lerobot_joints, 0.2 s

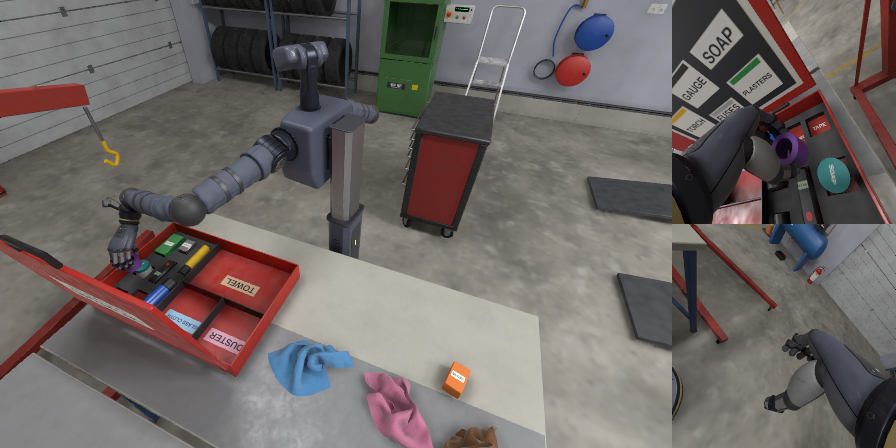R joints -21 66 16 144 59 -70 22, 365 -280 183, 0 0 -100, 92 39 0, 79, tips 15 -1 124, 21 94 126, 4 94 125, -13 95 122, -27 93 108. L joints 26 85 -39 90 48 -92 114, 381 674 144, -2 6 -100, 29 -95 -6, 46, tips 15 -14 125, 21 -75 126, 4 -76 125, -12 -69 122, -27 -71 109. Torso joints 753. Base. Camera -610 936 982, 37 -64 -67, -86 -51 1
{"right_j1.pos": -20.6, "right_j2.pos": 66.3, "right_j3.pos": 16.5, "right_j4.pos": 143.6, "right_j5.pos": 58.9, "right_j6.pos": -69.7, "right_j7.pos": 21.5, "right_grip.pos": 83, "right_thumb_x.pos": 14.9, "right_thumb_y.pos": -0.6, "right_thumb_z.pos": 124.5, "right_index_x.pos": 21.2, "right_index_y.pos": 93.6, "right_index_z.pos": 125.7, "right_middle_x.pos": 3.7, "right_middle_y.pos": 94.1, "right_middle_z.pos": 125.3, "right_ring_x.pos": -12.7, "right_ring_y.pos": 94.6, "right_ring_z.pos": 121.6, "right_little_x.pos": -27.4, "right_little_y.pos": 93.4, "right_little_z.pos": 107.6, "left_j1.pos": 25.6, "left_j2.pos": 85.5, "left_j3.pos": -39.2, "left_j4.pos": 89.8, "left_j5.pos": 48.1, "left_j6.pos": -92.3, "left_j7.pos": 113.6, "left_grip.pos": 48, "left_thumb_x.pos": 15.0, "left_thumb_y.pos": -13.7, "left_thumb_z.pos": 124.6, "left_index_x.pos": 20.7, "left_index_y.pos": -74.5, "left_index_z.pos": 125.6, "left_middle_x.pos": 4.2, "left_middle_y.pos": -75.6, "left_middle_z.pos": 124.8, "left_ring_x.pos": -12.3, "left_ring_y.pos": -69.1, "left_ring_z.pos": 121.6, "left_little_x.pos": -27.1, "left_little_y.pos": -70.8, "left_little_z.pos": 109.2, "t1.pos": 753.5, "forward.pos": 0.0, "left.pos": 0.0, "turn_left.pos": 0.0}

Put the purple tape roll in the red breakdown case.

{"right_j1.pos": -20.7, "right_j2.pos": 66.3, "right_j3.pos": 16.6, "right_j4.pos": 143.5, "right_j5.pos": 59.0, "right_j6.pos": -69.7, "right_j7.pos": 21.4, "right_grip.pos": 83, "right_thumb_x.pos": 15.0, "right_thumb_y.pos": -0.4, "right_thumb_z.pos": 124.5, "right_index_x.pos": 21.1, "right_index_y.pos": 93.8, "right_index_z.pos": 125.7, "right_middle_x.pos": 3.8, "right_middle_y.pos": 93.8, "right_middle_z.pos": 125.3, "right_ring_x.pos": -12.6, "right_ring_y.pos": 94.8, "right_ring_z.pos": 121.6, "right_little_x.pos": -27.9, "right_little_y.pos": 95.8, "right_little_z.pos": 106.5, "left_j1.pos": 31.4, "left_j2.pos": 76.6, "left_j3.pos": -37.6, "left_j4.pos": 74.4, "left_j5.pos": 41.4, "left_j6.pos": -95.1, "left_j7.pos": 109.0, "left_grip.pos": 33, "left_thumb_x.pos": 15.8, "left_thumb_y.pos": -32.5, "left_thumb_z.pos": 122.2, "left_index_x.pos": 20.0, "left_index_y.pos": -62.0, "left_index_z.pos": 123.2, "left_middle_x.pos": 4.1, "left_middle_y.pos": -70.2, "left_middle_z.pos": 123.9, "left_ring_x.pos": -12.3, "left_ring_y.pos": -69.2, "left_ring_z.pos": 121.4, "left_little_x.pos": -27.0, "left_little_y.pos": -70.7, "left_little_z.pos": 109.2, "t1.pos": 753.5, "forward.pos": 0.0, "left.pos": 0.0, "turn_left.pos": 0.0}
